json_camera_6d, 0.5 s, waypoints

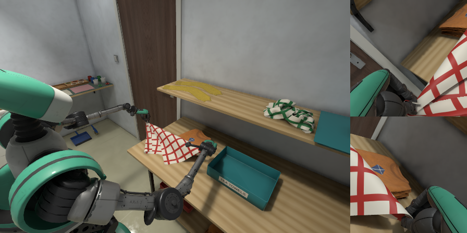R 192 223 975, 9 71 70, 33 -68 66, 0, tips 15 41 125, 21 51 126, 4 49 126, -12 47 122, -28 48 110. L -226 39 1308, 24 78 58, -87 44 -23, 0, tips 14 -42 125, 22 -48 125, 2 -47 126, -13 -47 122, -28 -48 109. Base. Camera 786, -1 -86 -51
{"right": {"position": [0.192, 0.223, 0.975], "rotation": [-0.941, -0.166, 0.296, 0.326, -0.681, 0.655], "gripper": 0.000, "thumb": [0.015, 0.041, 0.125], "index": [0.021, 0.051, 0.126], "middle": [0.004, 0.049, 0.126], "ring": [-0.012, 0.047, 0.122], "little": [-0.028, 0.048, 0.110]}, "left": {"position": [-0.226, 0.039, 1.308], "rotation": [0.433, 0.444, -0.784, -0.869, 0.438, -0.232], "gripper": 0.000, "thumb": [0.014, -0.042, 0.125], "index": [0.022, -0.048, 0.125], "middle": [0.002, -0.047, 0.126], "ring": [-0.013, -0.047, 0.122], "little": [-0.028, -0.048, 0.109]}, "base": [0.000, 0.000, 0.000]}

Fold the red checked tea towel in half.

{"right": {"position": [0.194, 0.224, 0.978], "rotation": [-0.939, -0.164, 0.301, 0.328, -0.686, 0.649], "gripper": 0.000, "thumb": [0.018, 0.066, 0.113], "index": [0.020, 0.037, 0.120], "middle": [0.005, 0.042, 0.122], "ring": [-0.012, 0.048, 0.122], "little": [-0.028, 0.048, 0.110]}, "left": {"position": [-0.224, 0.039, 1.311], "rotation": [0.436, 0.449, -0.780, -0.867, 0.441, -0.231], "gripper": 0.001, "thumb": [0.019, -0.074, 0.108], "index": [0.019, -0.030, 0.117], "middle": [0.005, -0.038, 0.121], "ring": [-0.013, -0.047, 0.121], "little": [-0.028, -0.048, 0.109]}, "base": [0.000, 0.000, 0.000]}
